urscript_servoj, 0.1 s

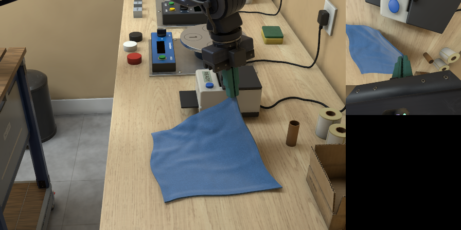R joints 107 65 -49 41 46 76 16, -398 -950 1035, -9 -15 -98, 46 -88 9, 2. Camera -1291 -765 1574, 83 -4 -56, -5 -100 -1
servoj([1.8599, 1.1261, -0.8557, 0.7211, 0.7980, 1.3338, 0.2753])
rq_move(249)

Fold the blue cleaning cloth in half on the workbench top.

servoj([1.8019, 1.0411, -0.8838, 0.8923, 0.7660, 1.3699, 0.2086])
